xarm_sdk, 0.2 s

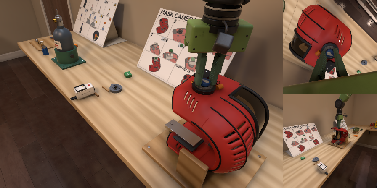R 777 -206 225, 0 0 -100, -43 90 0, 22. Camera 382 -217 462, 74 32 -59, 40 -92 1
arm.set_servo_cartesian([776.6, -206.0, 225.3, -179.8, 0.2, -154.3])
arm.set_gripper_position(180)

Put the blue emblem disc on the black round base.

arm.set_servo_cartesian([776.8, -205.5, 223.3, -179.8, 0.2, -154.3])
arm.set_gripper_position(2)
